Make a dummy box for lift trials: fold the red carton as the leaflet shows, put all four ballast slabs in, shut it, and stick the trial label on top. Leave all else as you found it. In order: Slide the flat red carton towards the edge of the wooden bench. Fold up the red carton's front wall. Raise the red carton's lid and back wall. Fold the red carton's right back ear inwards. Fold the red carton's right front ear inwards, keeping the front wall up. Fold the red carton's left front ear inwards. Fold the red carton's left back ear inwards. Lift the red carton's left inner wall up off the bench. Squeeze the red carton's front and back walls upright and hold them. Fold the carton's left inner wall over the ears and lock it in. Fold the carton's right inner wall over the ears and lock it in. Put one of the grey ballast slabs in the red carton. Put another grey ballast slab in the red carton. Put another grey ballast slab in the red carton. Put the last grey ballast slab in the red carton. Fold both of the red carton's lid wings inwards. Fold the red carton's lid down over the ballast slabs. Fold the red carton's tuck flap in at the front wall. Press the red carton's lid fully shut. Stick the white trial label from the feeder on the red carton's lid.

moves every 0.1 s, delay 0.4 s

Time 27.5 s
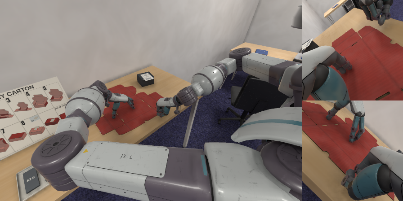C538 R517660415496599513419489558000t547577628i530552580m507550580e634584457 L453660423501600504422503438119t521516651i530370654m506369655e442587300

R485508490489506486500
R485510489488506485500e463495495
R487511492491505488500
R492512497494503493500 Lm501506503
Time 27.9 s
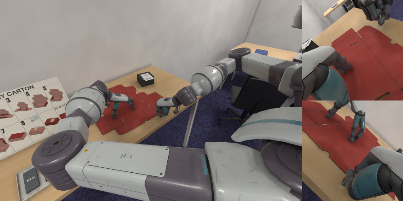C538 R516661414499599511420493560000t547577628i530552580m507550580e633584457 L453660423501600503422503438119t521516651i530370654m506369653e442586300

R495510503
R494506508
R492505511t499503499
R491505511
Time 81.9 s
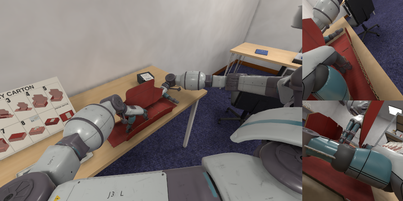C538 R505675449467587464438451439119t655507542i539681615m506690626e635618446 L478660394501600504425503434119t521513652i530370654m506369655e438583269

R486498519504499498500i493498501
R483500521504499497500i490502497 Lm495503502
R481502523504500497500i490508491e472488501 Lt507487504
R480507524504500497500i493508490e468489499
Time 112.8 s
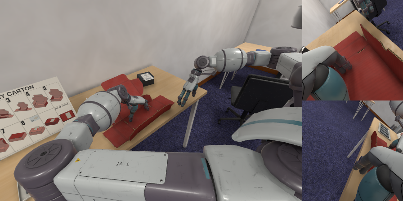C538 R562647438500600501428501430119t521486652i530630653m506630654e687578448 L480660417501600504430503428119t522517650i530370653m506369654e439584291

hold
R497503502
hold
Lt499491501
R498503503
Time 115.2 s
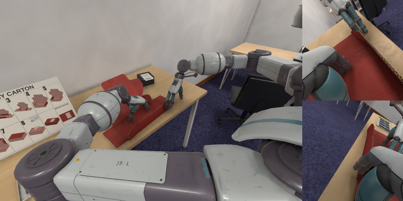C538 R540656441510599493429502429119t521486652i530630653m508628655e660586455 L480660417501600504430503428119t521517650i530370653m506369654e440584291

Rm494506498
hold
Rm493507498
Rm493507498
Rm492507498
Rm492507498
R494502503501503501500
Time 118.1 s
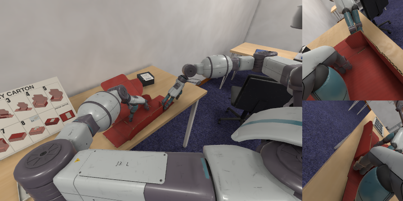C538 R534658443484597518429501430119t521486652i530630653m505630655e669586453 L479660417501600504431503427119t521517650i530370653m506370654e439584291

R468500492490499489500e452500508
R470500487488500488500e453499506
R474499483488501488500m499502500
R477499482489501489500i500501500m499501500
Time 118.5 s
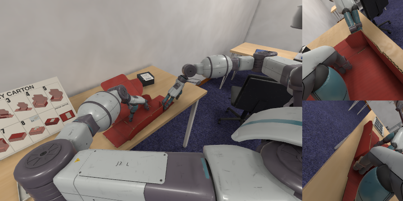C538 R533658443485597517429502430119t521486652i530630653m508629655e667586454 L479660417501600504431503427119t521517650i530370653m506370654e439584291

R483500484492500492500
R489501488495500494500i501502499
R496502497497500496500m500499500
R499502505
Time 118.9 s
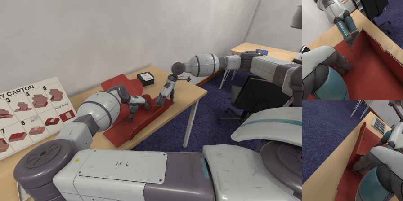C538 R523657438498600504430501429119t521486652i530628654m506630655e649587456 L479660417501600504431503427119t521517650i530370653m506369654e439584291

R503503513i501505498
R506503518i501506498
R510503522i501507498e509496501
R513502523i501507498
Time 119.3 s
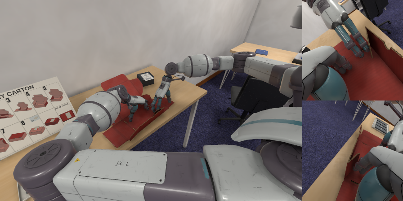C538 R519656431509599494429502429119t521486652i530626655m506631655e640588457 L479660417501600504431503427119t521517650i530370653m506369654e439584291

R515500524i501505498
R513495522i500501500
R508484517i499499501
R503474511i499499500e505486502
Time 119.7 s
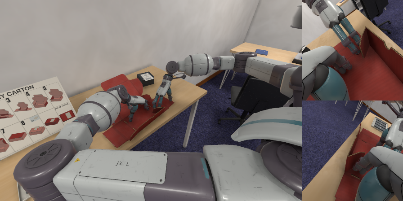C538 R522656437509599493429502429119t521486652i530629654m506630655e643587457 L479660417501600504431503427119t521517650i530370653m506369654e439584291

R499468508e502483503
R499467508e500482503
R500468508
R500469508i500504499
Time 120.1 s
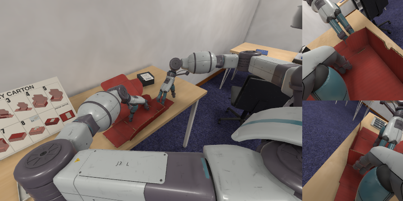C538 R528653445509599493429502429119t521486652i530632653m506630655e648586457 L479660417501600504431503427119t521517650i530370653m506369654e439584291

R499482506
hold
hold
Lm501516503
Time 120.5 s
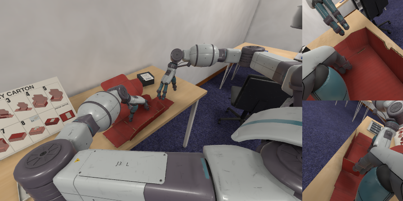C538 R529638447509599494430502429119t521486652i530626655m506630655e649579458 L479660417501600504431503427119t521517650i530370653m506369654e439584291

hold
hold
hold
hold
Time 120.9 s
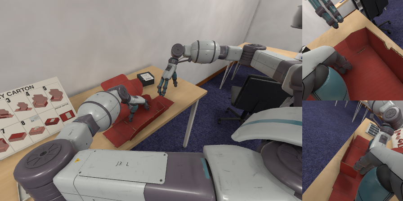C538 R529633448509599493430502429119t521486652i530630653m506630655e650577458 L479660417501600504431503427119t521517650i530370653m506369654e439584291

hold
hold
hold
Lm502516503
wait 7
Lt498491501
hold
Lm501516504
Lt498491502
hold
Lm501517503
hold
hold
Lm501516502
hold
hold
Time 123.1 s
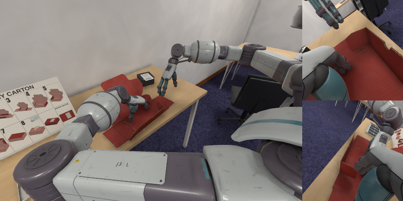C538 R529633448510599493430502429119t521486652i530630653m506630655e649577458 L479660417501600504431504427119t521518650i530370653m506370655e439584290

hold
Lm502515502
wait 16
Lm501515503
hold
hold
R492503497 L499514498
R487504492500500501500 L498504498497500499500
R485504489500499502500 L496496494e498492496
R487502488501499502500e493499500 L493491487497499500500m501512501e497490490
R488501486501499502500e492498500 L491491479497499500500t501502501m500505500e497491483
R488500486501500502500 L490494473498500499500t502505500m499491498e498495477
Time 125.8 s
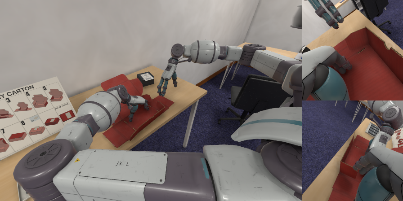C538 R528633448509599493429502429119t521486652i530630653m506630655e649577458 L479660417501600504431503427119t520516650i530370653m505370655e439584291

R487503487501500502500 L487498470498500498500m499487498e498496473
R487503488501500502500 L486500470497500498500m499488498
R487504488500499502500 L486500470497499499500
R487502487500499502500 L486499470497499499500
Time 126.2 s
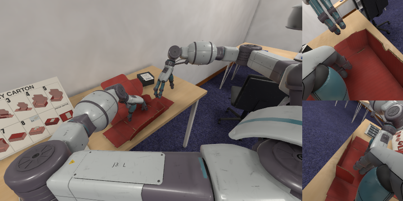C538 R522634443507600494430501428119t521486652i530630653m506630655e645577458 L477657413502600501432502426112t519509652i530370653m507384657e438581286

R487502487501499502500 L486498469m500499500
R488502487 L486499470498500498500
R488503487501500502500 L486499470497499498500e501493476
R487503487501500502500e491499500 L487500470497499498500
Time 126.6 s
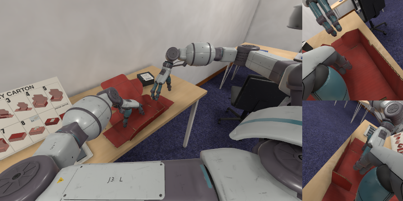C538 R518635439505600496430500428119t521486652i530630653m506630655e642578458 L472656402504600498432501426119t521513652i530370653m506372655e438580275

R487503488501499502500 L487499470497499499500
R488502488501499502500 L487499470498500498500
R488502487501499502500 L486499470498500498500
R488505488500500502500 L485499470497499499500
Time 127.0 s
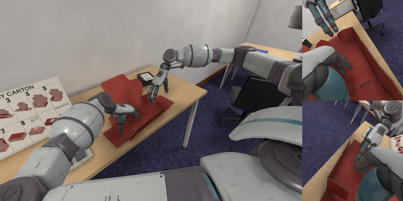C538 R512636433502600497431499428119t521486652i530630653m506630655e638580458 L466655388506600495433500425119t521514652i530370653m506370655e438579264

R492519492 L484499472
R497535498500500501500e498515497 L482499474498500500500
R500545500e500517497 L481499476498500501500
R500543501 L481498476
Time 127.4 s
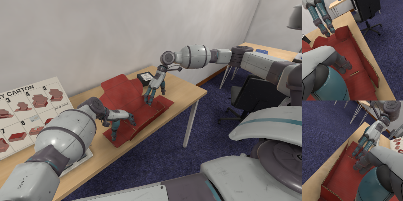C538 R506636428500600499432499427119t521486652i530630653m506630655e634580458 L460654376508599493434500425119t521514652i530370653m506370655e439577253

R501538500 L485500474499500503500
R500528500 L490500472501500504500
R501521499 L500502473504501506500
R501518500 L509503475506501508500
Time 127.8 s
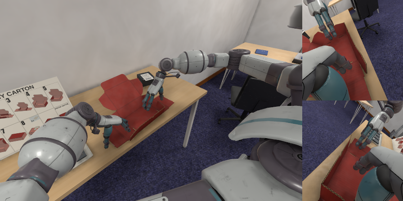C538 R504648426498600498432498427119t521486652i530630653m506630655e632585457 L453654365507599490434497425119t521514652i530370653m506370655e441575244

R501520500m500501500 L514504478506501509500
R501525501t501502501e497507498 L514505481506500508500
L508504490
R502525502
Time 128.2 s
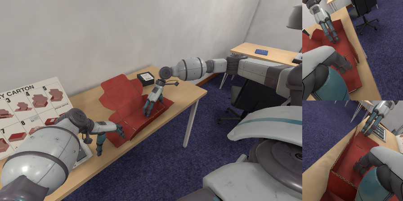C538 R504659426498600498432497427119t521485651i530630653m506630654e631591456 L448654354502600492434495425119t521514652i530370653m506370655e444573234

Rt501504501m500503502 L498502503
Rt502505501
Rt502505502 L498502502500500500500
Rt502506502m499503503
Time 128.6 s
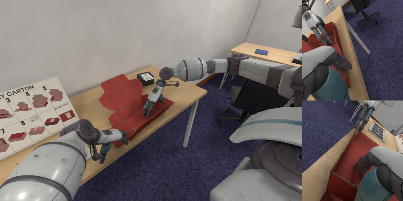C538 R504660426496600499432497427119t521484651i530630653m506629653e631591455 L453654346491600501435495424119t521514652i530370653m506370655e449571222

Rt502507502m499503503
hold
Rt502507502m499504502 L500502500500500501500
L514503487505501506500
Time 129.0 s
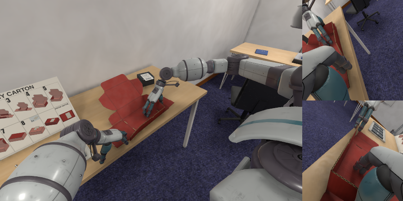C538 R504660426496600499432497427119t521484651i530630653m506629653e631591456 L453655346491600501435495425119t521514652i530370653m506370655e449571222

Rt502508502 L529505477509501510500
Rm498504501 L536507485509501509500
Rt501509502m497504501 L532508504507501504500
Rt502509502 L517509520504501500500
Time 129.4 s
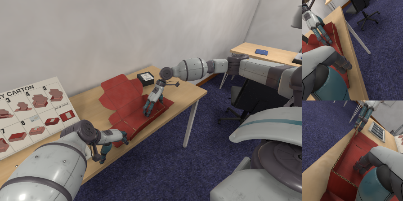C538 R504660426496600499432497427119t521484651i530630653m507630655e632591455 L454655346490600501435495425119t521514652i530370653m506370655e449571221

Rt503508502m499504501 L502508526502500499500
Rt503507501 L489505527501500499500
Rt502506501 L482502525e488504521
L479501525
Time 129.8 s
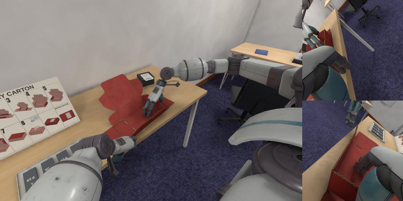C538 R504660426496600499432497427119t520485651i530630653m505630655e632592455 L466656340480597513434496425119t521514652i530370653m506370655e455568210

L479501526
Rm498502501 L484503528
L487502530500500499500
L493502531497500496500
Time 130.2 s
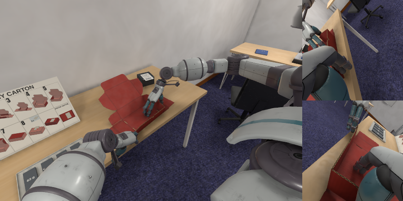C538 R504660427497600499432497427119t521486651i530630653m506631654e631591456 L466658349480597515434498425119t521514652i530370653m506370655e450571218

L498501531494499493500m499498499
L505501531491499490500
L510500530490499488500e487503543
L514499528490500488500e489503542
